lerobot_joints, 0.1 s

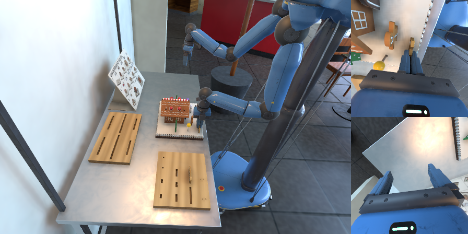R joints 4 28 88 0 -115 -4, 583 -255 240, 0 0 -100, 0 100 0, 94. L joints -5 -14 107 0 -93 114, 350 195 64, 1 1 -100, -95 -33 -1, 7. Torso joints 840. Base. Camera 243 1095 872, 21 -73 -65, -94 -33 7
{"right_j1.pos": 4.5, "right_j2.pos": 27.7, "right_j3.pos": 87.5, "right_j4.pos": 0.0, "right_j5.pos": -115.1, "right_j6.pos": -4.5, "right_grip.pos": 100, "left_j1.pos": -4.7, "left_j2.pos": -13.6, "left_j3.pos": 107.3, "left_j4.pos": -0.3, "left_j5.pos": -93.5, "left_j6.pos": 113.7, "left_grip.pos": 8, "t1.pos": 840.4, "forward.pos": 0.0, "left.pos": 0.0, "turn_left.pos": 0.0}

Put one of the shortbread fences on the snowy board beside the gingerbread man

{"right_j1.pos": 4.5, "right_j2.pos": 27.8, "right_j3.pos": 87.5, "right_j4.pos": 0.0, "right_j5.pos": -115.1, "right_j6.pos": -4.5, "right_grip.pos": 100, "left_j1.pos": -4.8, "left_j2.pos": -13.3, "left_j3.pos": 107.1, "left_j4.pos": -0.4, "left_j5.pos": -94.0, "left_j6.pos": 113.8, "left_grip.pos": 22, "t1.pos": 840.4, "forward.pos": -0.2, "left.pos": 0.1, "turn_left.pos": 0.0}
